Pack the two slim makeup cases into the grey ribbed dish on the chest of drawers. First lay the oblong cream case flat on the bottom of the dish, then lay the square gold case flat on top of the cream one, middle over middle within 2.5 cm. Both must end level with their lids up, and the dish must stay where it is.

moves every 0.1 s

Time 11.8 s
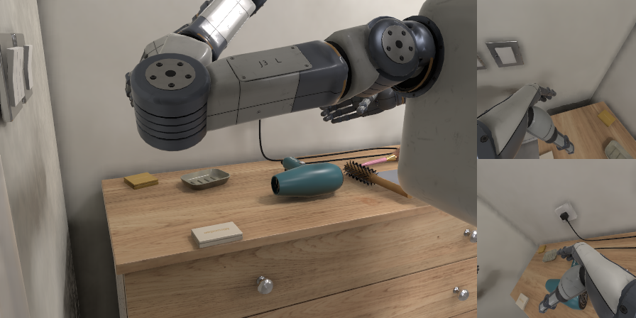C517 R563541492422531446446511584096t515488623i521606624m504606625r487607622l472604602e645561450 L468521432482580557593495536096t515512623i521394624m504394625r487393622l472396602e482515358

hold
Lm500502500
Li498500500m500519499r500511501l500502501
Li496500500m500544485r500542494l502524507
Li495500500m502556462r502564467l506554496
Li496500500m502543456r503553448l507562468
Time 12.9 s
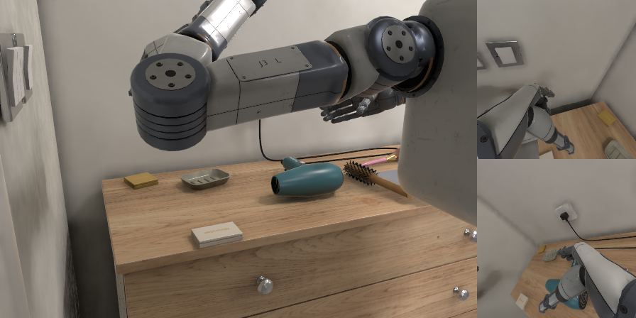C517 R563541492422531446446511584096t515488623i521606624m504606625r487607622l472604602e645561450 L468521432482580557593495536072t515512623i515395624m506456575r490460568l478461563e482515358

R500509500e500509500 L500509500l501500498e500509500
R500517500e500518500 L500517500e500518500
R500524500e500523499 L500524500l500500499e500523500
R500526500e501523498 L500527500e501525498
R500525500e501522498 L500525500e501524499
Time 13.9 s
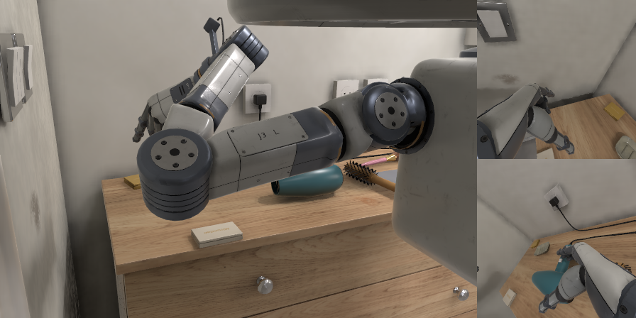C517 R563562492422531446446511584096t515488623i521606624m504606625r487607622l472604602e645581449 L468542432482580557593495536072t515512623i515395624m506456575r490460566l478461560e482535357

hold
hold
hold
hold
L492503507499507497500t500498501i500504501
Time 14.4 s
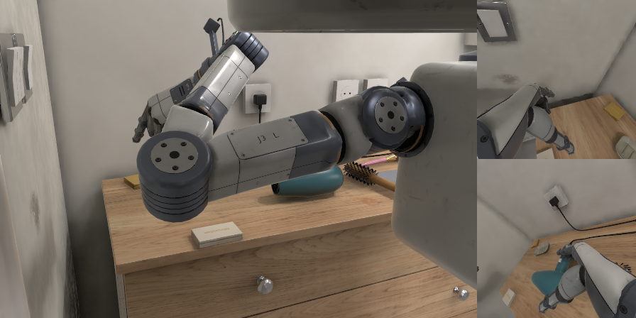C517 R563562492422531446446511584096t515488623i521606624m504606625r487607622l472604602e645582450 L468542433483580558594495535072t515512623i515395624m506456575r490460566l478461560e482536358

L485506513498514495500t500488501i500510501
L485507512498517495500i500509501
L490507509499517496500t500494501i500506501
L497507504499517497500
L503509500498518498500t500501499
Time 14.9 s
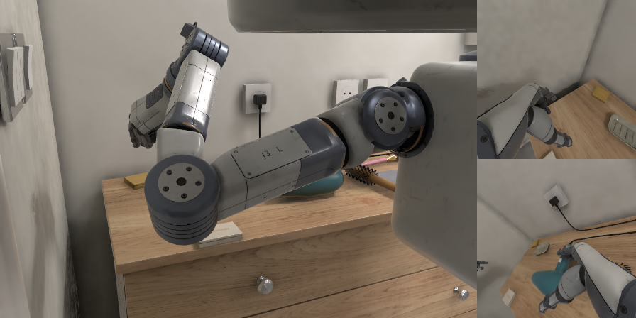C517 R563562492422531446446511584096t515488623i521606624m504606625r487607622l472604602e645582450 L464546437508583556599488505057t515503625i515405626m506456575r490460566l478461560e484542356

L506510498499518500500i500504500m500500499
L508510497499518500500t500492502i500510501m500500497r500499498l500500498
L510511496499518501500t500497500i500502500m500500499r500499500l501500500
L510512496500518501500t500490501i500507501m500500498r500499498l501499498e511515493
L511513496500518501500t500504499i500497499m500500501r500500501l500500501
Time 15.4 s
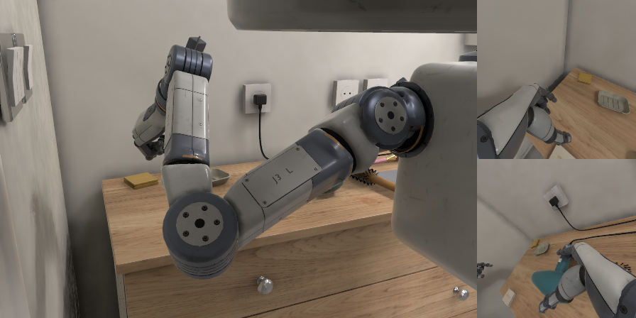C517 R563562492422531446446511584096t515488623i521606624m504606625r487607622l472604602e645582450 L469552435525583549595488472046t515495626i515412627m506456573r490459565l479461559e489552352

L511513496500518501500t500498500i500504500m500500499r500500499l500500499
L511513496501518502500t500506499i500493499m500500502r500501501l500500501
L511514496501518502500
L512514496501518502500r500500501
L513515496501519502500
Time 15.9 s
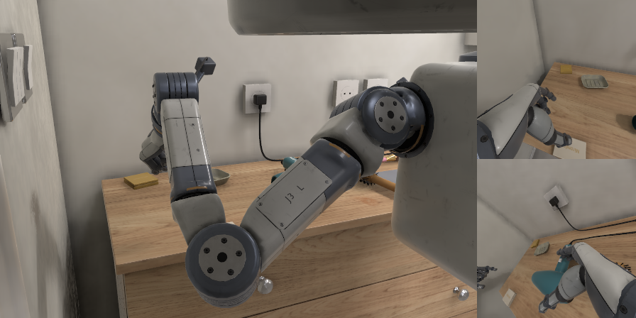C517 R563562492422531446446511584096t515488623i521606624m504606625r487607622l472604602e645582450 L476559432538584540581492441054t515501625i515406626m506456574r490460566l479461559e495560350

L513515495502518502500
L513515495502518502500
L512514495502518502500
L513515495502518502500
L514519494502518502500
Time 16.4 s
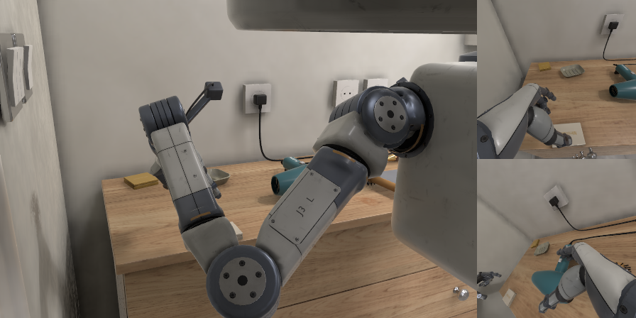C517 R563562492422531446446511584096t515488623i521606624m504606625r487607622l472604602e645582450 L483567429546584529556497417055t515501625i515406626m506456574r490460566l479461559e501566348

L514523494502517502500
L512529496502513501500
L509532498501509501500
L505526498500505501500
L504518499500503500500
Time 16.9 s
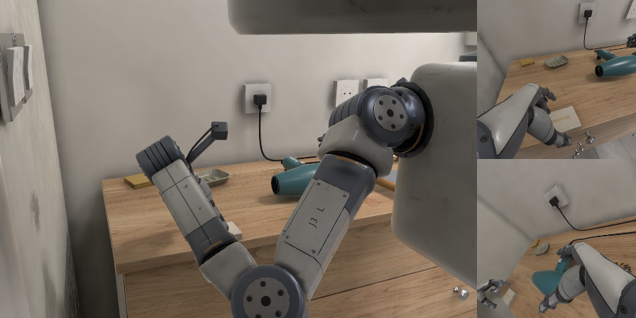C517 R563562492422531446446511584096t515488623i521606624m504606625r487607622l472604602e645582450 L488581427550584522540500408055t515501625i515406626m506456574r490460566l479461559e509571347

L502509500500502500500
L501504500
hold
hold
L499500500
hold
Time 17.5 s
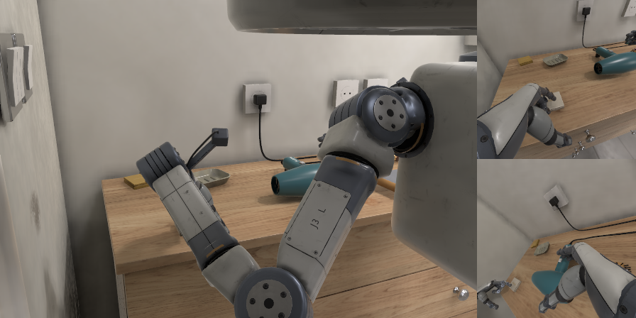C517 R563562492422531446446511584096t515488623i521606624m504606625r487607622l472604602e645582450 L489583427550584521539500408055t515501625i515406626m506456574r490460566l479461559e510572347

L499500501
L494498507500501500500
L488497513
L484499517500502500500
L484501518500502500500
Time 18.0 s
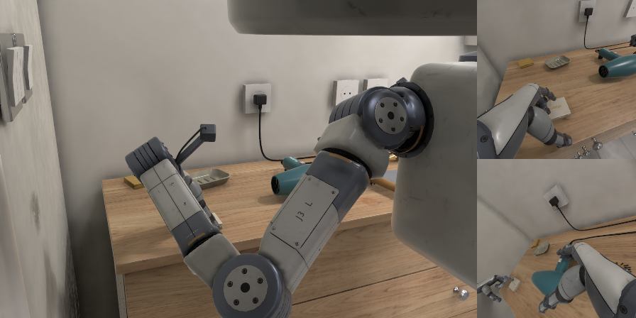C517 R563562492422531446446511584096t515488623i521606624m504606625r487607622l472604602e645582450 L483583433551584520537500407055t515501625i515406626m506456574r490460566l479461559e504570350

L487503515
L491504511500501500500e490494506
L495503506
L498501503
L499500501
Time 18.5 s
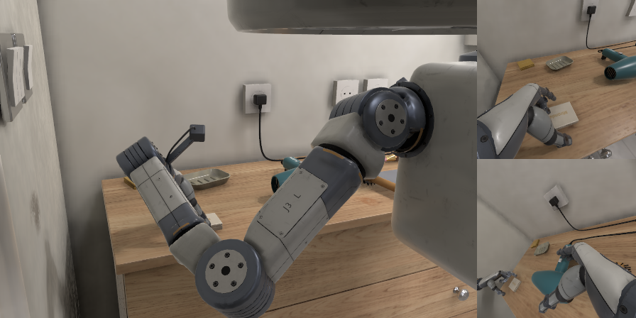C517 R563562492422531446446511584096t515488623i521606624m504606625r487607622l472604602e645582450 L480584437551584519535499406055t515501625i515406626m506456574r490460566l479461559e499568354

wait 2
L500500500
hold
L499501501
L498502502
L497503503
L498504503
L498504502
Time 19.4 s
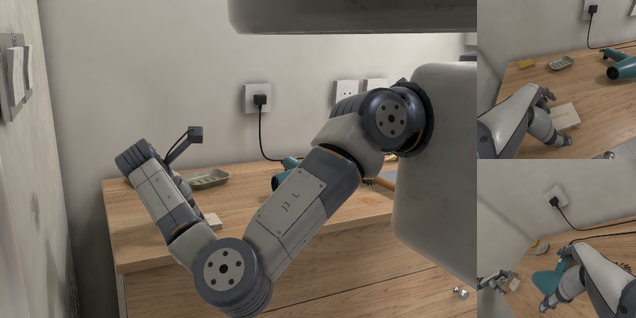C517 R563562492422531446446511584096t515488623i521606624m504606625r487607622l472604602e645582450 L479585438551584519536499407055t515501625i515406626m506456574r490460566l479461559e498568355

L499503501
L499504500
L500505500
L500505500
L500505500
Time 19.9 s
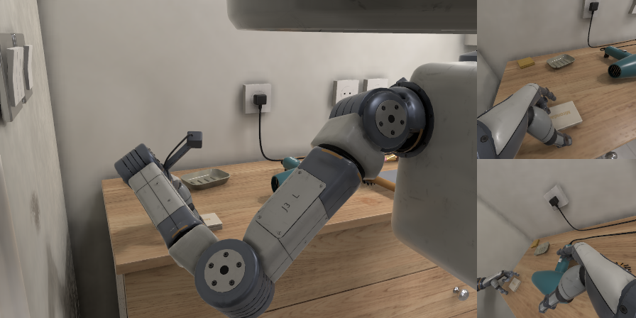C517 R563562492422531446446511584096t515488623i521606624m504606625r487607622l472604602e645582450 L479587438551584519536500407055t515501625i515406626m506456574r490460566l479461559e499568355

L500505500
L500506500
L500506500
L500505500
L500505500
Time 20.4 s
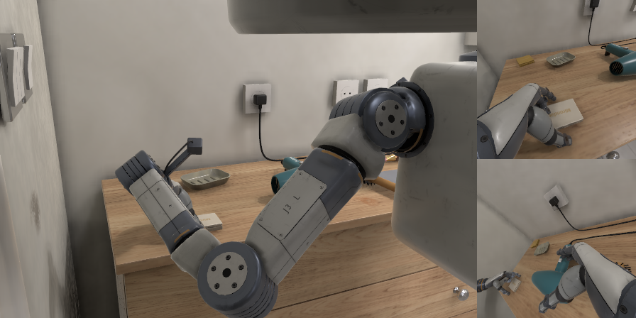C517 R563562492422531446446511584096t515488623i521606624m504606625r487607622l472604602e645582450 L478590438551584519536500407055t516501625i515406626m506456574r490460566l479461559e500569355

L500500500
Lt498499500
hold
hold
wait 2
L500498500t500495500i500505500
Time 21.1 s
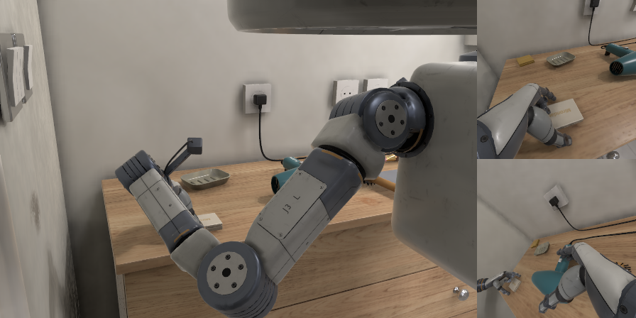C517 R563562492422531446446511584096t515488623i521606624m504606625r487607622l472604602e645582450 L478590438551584519536499407055t515501625i515406626m506456574r490460566l479461559e500569355

L500496500t500489500i500512500
hold
Lt500490500i500511500
Lt500490500i500510500
Lt500491500i500505500
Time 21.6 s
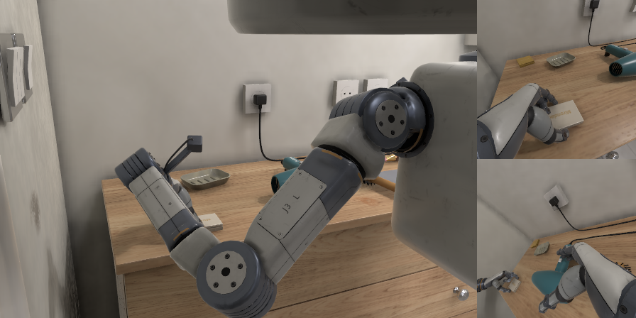C517 R563562492422531446446511584096t515488623i521606624m504606625r487607622l472604602e645582450 L479589438551584519536500407035t515488625i515421626m506456574r490460566l479461559e499569355

Lt500502500i500501500
Lt500496499i500507499m500500499r500500499l500500499
Lt501489499i501515498m500500497r500500497l500500497
L500499500t501483498i502517497l501500497
L500493500m500500497r500500497
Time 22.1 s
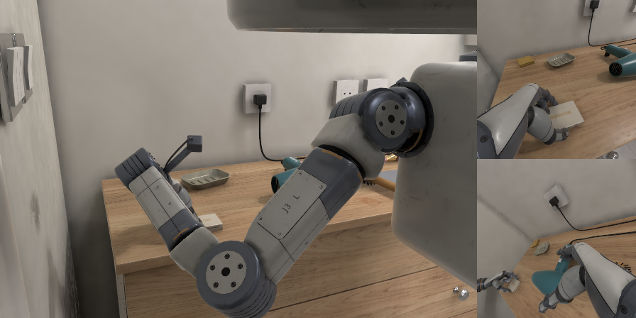C517 R563562492422531446446511584096t515488623i521606624m504606625r487607622l472604602e645582450 L479589438551584519536499407033t515488625i516423625m506456572r490460563l479461557e499569355

L500485501t501480497i502518497m500500497r500500497l501499498
L500476506501498500500m500500497l500500498
L500470515501496500500t501481497m500500497r500500497l500500498
L500475530500495500500m500500497r500500497l500500498
L500485544500494500500
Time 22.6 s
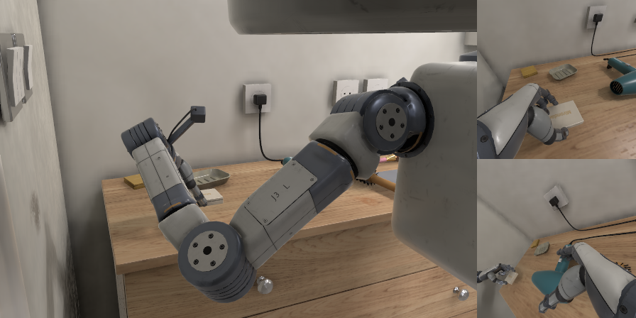C517 R563562492422531446446511584096t515488623i521606624m504606625r487607622l472604602e645582450 L479577448550584522541500409033t515487624i516423626m506456567r490460559l479460554e493564359

L500492553500493500500m500500497r500499497l500499498
L500497555501493500500
L499499553501493500500m501500497l500499498
L499499554501493500500
L500499555501493501500m500499498r499499499l500499499
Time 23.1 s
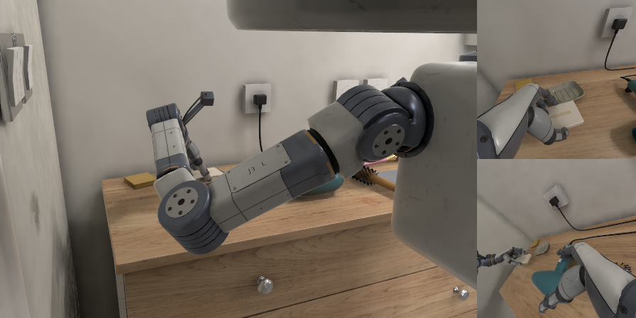C517 R563562492422531446446511584096t515488623i521606624m504606625r487607622l472604602e645582450 L478575477547584528552500414033t515487624i516423626m507456563r490459557l478459551e484558378

L501500554501493501500
L501500551500493500500
L501502546500494500500r500498499
L501506534501496501500
L501511522501497501500
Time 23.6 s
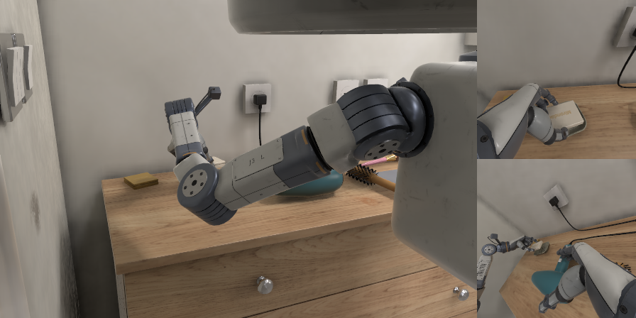C517 R563562492422531446446511584096t515488623i521606624m504606625r487607622l472604602e645582450 L478577499544584533560500420033t515487624i516423626m506455563r490457556l478458551e488559402

L501512511
L500510504
L500507501
hold
hold
L500500500
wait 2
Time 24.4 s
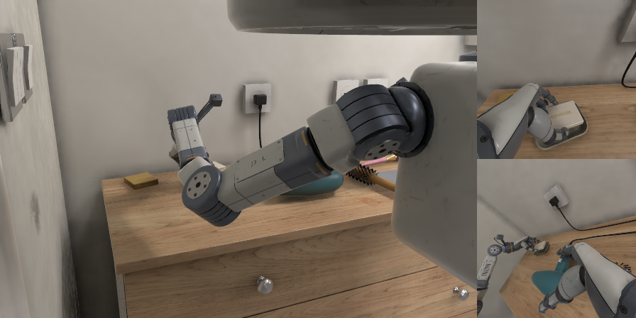C517 R563562492422531446446511584096t515488623i521606624m504606625r487607622l472604602e645582450 L478581501543584533561501421033t515487624i516423626m506455563r490457556l478458551e490561404

L500501500500499500500
L499503499
L499504499500499500500t502482497
L499504499
L499504500500499500500
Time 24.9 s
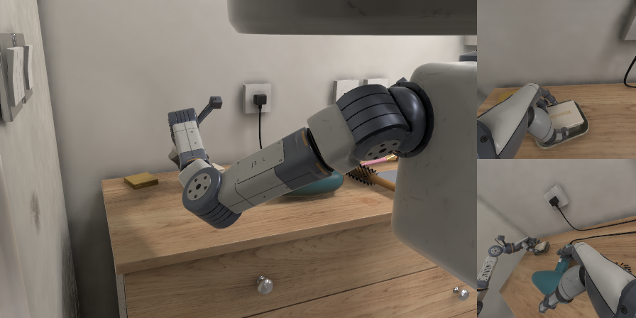C517 R563562492422531446446511584096t515488623i521606624m504606625r487607622l472604602e645582450 L477582501542584534562501421033t515487624i516423626m506455563r490457556l478458551e490562403

L500504500
L500505500
L500505500
L500505500
L500505500
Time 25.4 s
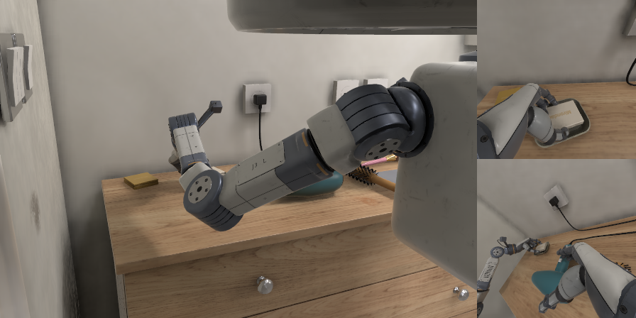C517 R563562492422531446446511584096t515488623i521606624m504606625r487607622l472604602e645582450 L477585501542584534562501422033t515487624i516423626m506455563r490457556l478458551e490563403

L500506500
L500506500
L500506500
L500500500
hold
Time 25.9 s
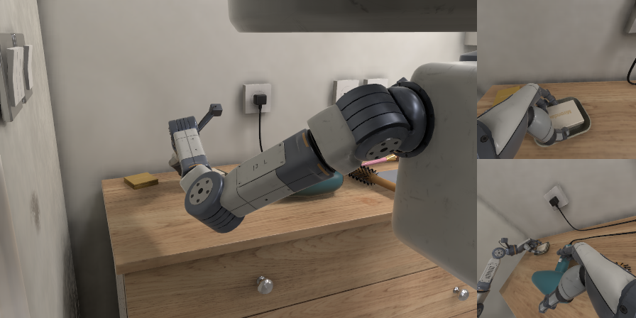C517 R563562492422531446446511584096t515488623i521606624m504606625r487607622l472604602e645582450 L477586501542584535562501422033t516487624i516423626m506455563r490457556l478458551e491563402

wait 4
Lt500486499i500514498
L500500500t500495500i500505500
Lt500501500i500499500
Lt500503500i501497500
L500500500t500504500i500497500
Lt500503500i500498500
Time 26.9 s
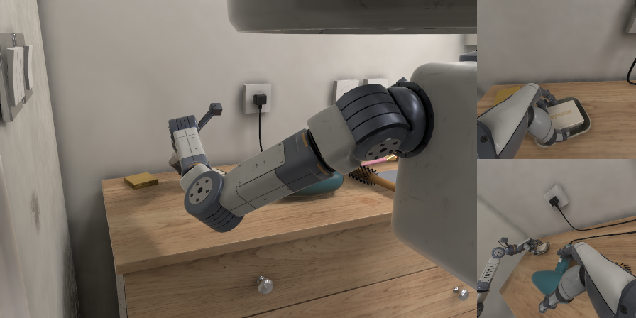C517 R563562492422531446446511584096t515488623i521606624m504606625r487607622l472604602e645582450 L477586501542584534562501422036t516489624i516420626m506455563r490457556l478458551e491563403

Lt500503500
Lt500504500i500498500
hold
L500500500t500504500
L500499500t500505500i500497500
L500498500
L500496500
L500491499t500504499
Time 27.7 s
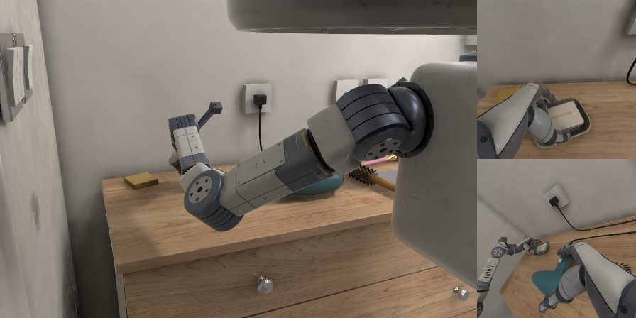C517 R563562492422531446446511584096t515488623i521606624m504606625r487607622l472604602e645582450 L477585501542584534562501422040t516492624i516418626m506455563r490457556l478458551e490563403

L500486499500499500500t500510499i500492500m500501503r500501502l500501501
L498481500502495499500t500518499i500481499m500501506r500504504l500500503
L495479500503489497500t499517499i500481499r500501505l500501504
L491481499504485496500m500500506r500501503l501503504
L488484498504483495500i500494498m500500506r500500506l501502505
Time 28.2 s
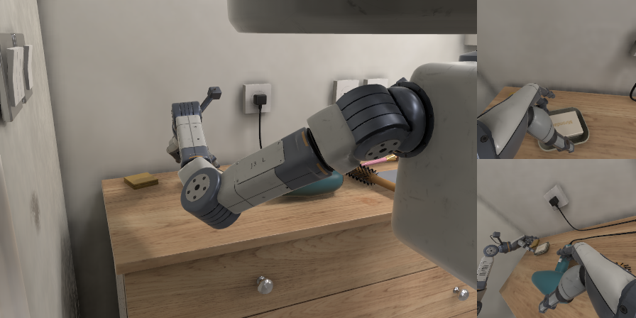C517 R563562492422531446446511584096t515488623i521606624m504606625r487607622l472604602e645582450 L475576501539581543573501432070t515511623i516397625m506456569r490459560l478460555e489561402

L484489498505482495500
L481493498505482496500r500500505
L480497499504482497500m500500501r500500502l500500502
L480499500504482498500
L481500499503481499500
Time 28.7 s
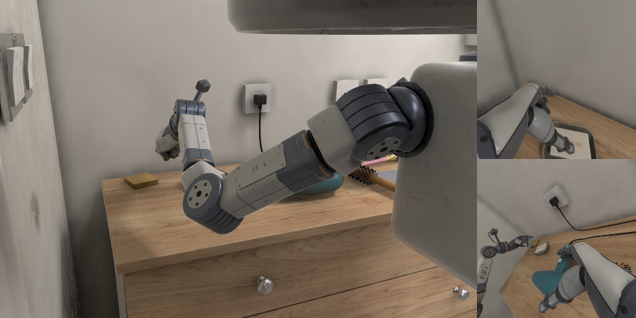C517 R563562492422531446446511584096t515488623i521606624m504606625r487607622l472604602e645582450 L465572501527574561592500460072t515512623i516395623m506456574r490460566l478461559e490564401

L480500499503481499500
L480500500503481499500
L480501500503481499500
L481501500501481500500
L481500500500481500500
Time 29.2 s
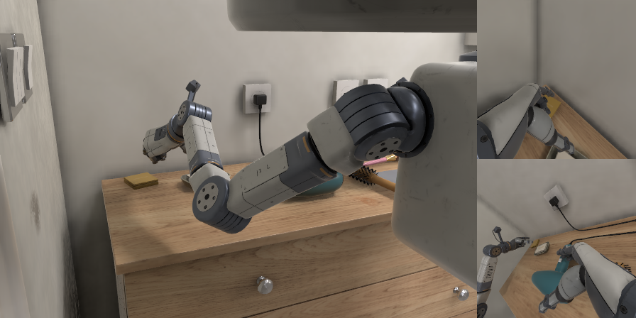C517 R563562492422531446446511584096t515488623i521606624m504606625r487607622l472604602e645582450 L453572501504571570600500494072t515512623i516395623m506456574r490460566l478461560e494566406

L481500500500481500500
L481501501500480500500
L481502501499481500500
L482504501498481500500
L483509501497481499500
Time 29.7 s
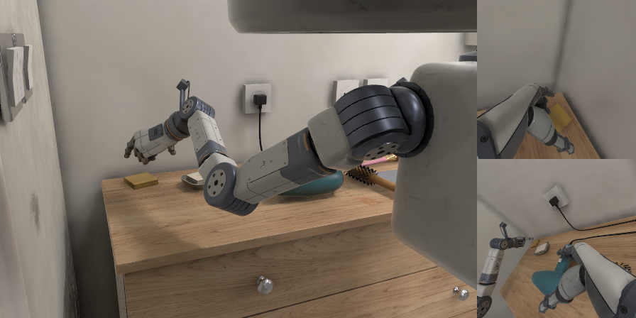C517 R563562492422531446446511584096t515488623i521606624m504606625r487607622l472604602e645582450 L441573501479572566595500530072t515512623i516395623m506456574r490460566l478461560e498562417

L485512502497481499500
L489516502497481499500
L494518502497483499500t500495502i500505502
L498517501498489499500
L500514500499495500500
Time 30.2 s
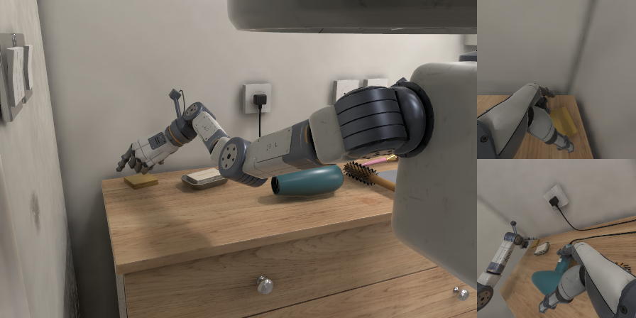C517 R563562492422531446446511584096t515488623i521606624m504606625r487607622l472604602e645582450 L436581501462576554582500558067t515509624i516398625m506456574r490460566l478461560e504554430

L500509500
L500505500i499500500
hold
hold
hold
hold
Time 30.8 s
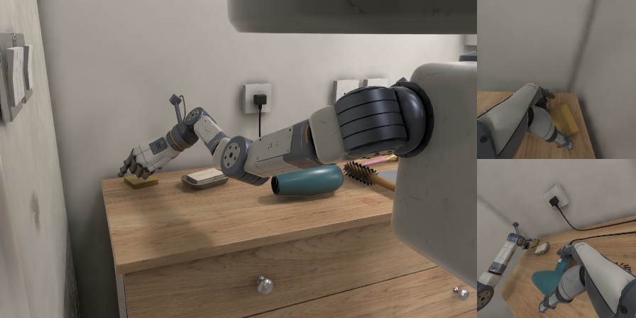C517 R563562492422531446446511584096t515488623i521606624m504606625r487607622l472604602e645582450 L436584501461576553581500559065t515507624i515399625m506456574r490460566l478461560e504554430

L500502501500499500500
L501504502500498500500
L502504502500498500500
L501504501
L500505501
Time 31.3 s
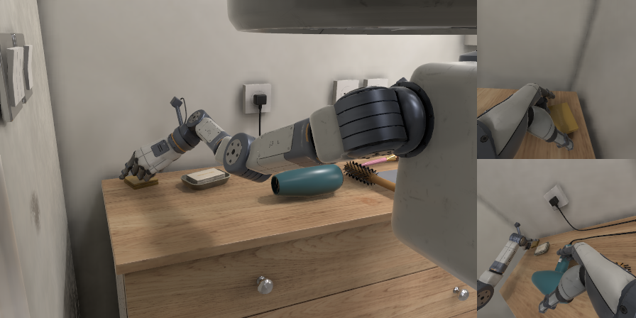C517 R563562492422531446446511584096t515488623i521606624m504606625r487607622l472604602e645582450 L436586502460576552580500560065t515507624i515399625m506456574r490460566l478461560e506553432

L500505500
L500505500
L500505500
L500505501
L500505500
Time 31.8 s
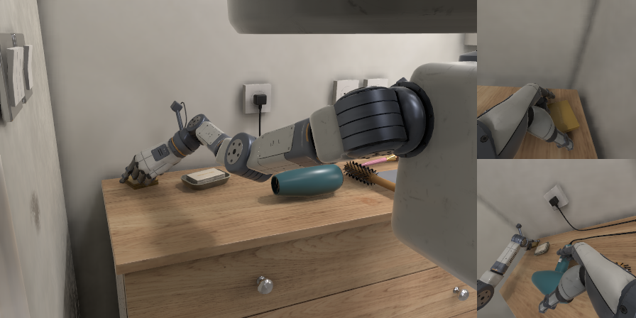C517 R563562492422531446446511584096t515488623i521606624m504606625r487607622l472604602e645582450 L436589502460576552580500561065t515507624i515399625m506456574r490460566l478461560e506553432

L500505500
L500506500
L500505500
L500505500
L500505500
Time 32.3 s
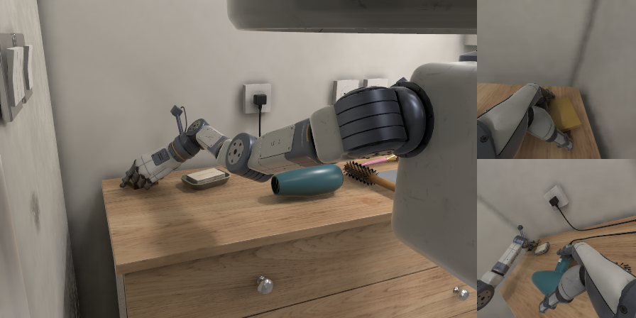C517 R563562492422531446446511584096t515488623i521606624m504606625r487607622l472604602e645582450 L436591502460576552580500560065t516507624i515399625m506456574r490460566l478461560e507553432

L500505500
L500500500
Lt498499500
hold
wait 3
L499499500t499496500i500502500
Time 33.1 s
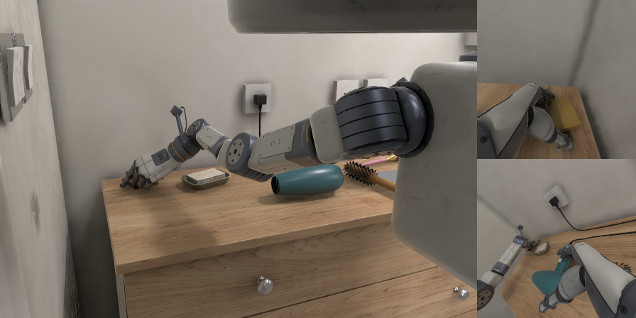C517 R563562492422531446446511584096t515488623i521606624m504606625r487607622l472604602e645582450 L436591502460576552580500560065t515508624i515399625m506456574r490460566l478461560e507553432

Lt499488500i500511500
L499499500t500488500i500512500
Lt500489500i500511500
Lt499493500i500505500
Lt500495500i501505500l501500499
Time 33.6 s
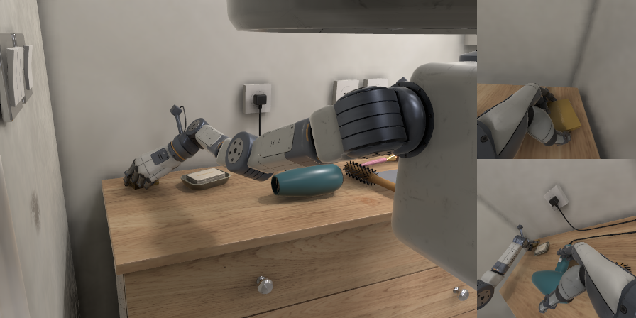C517 R563562492422531446446511584096t515488623i521606624m504606625r487607622l472604602e645582450 L436591502460576552580500560046t516495625i515412625m506456574r490460566l478461560e506553433

Lt500489500i501512500m500500497r500500497l501500497
Lt500482499i501518499
Lm500500497r500500497
L500499500t500480499i501517499m500500497r500500497l501500497
L500493499500501500500t501480499m500500497
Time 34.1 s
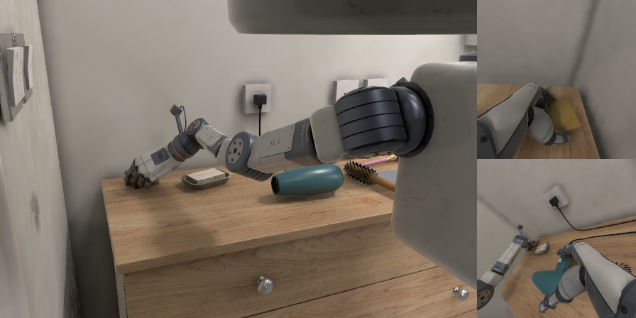C517 R563562492422531446446511584096t515488623i521606624m504606625r487607622l472604602e645582450 L436591502460576552580500560043t515494624i515414625m506456570r490460562l479461556e506553433

L500486499500503500500m500500497r500500497
L500481499500510500500t502481499i502518499m500500497r500500497l500500498
L501480499500516500500
L504480498500518500500i501518499m500500497r500499497l500499498
L507481499500519500500
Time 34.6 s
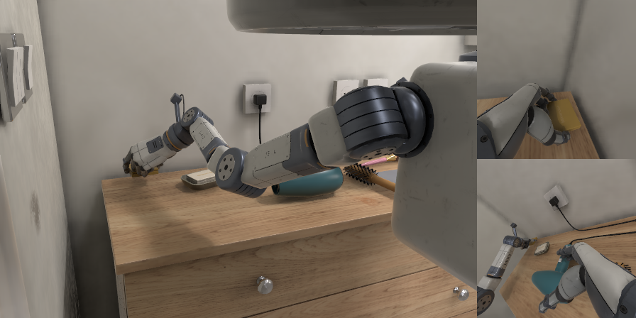C517 R563562492422531446446511584096t515488623i521606624m504606625r487607622l472604602e645582450 L437582502472576559590500543043t515493625i515414626m506456566r490460558l479461553e501559424

L511484499500519500500m500500497l500499499
L514488499501519500500
L517492499501519500500m500499498r499499499l500499499
L518495499500519500500
L519498499500519500500
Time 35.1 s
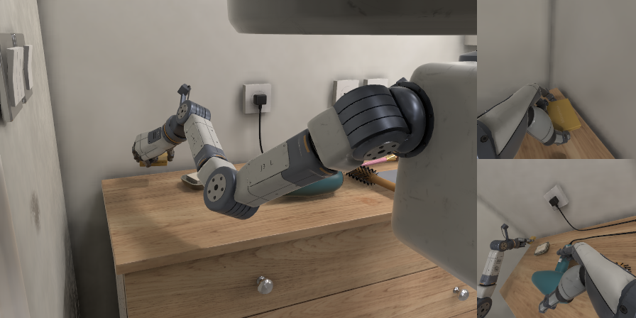C517 R563562492422531446446511584096t515488623i521606624m504606625r487607622l472604602e645582450 L446576502494576565600500509044t515493625i515414625m506455562r490458557l478459551e497564413

L519499499500519500500r500498499l500499499e491503482
L518500499500519499500
L519500500500519499500
L519500500500519500500
L519500500500518500500
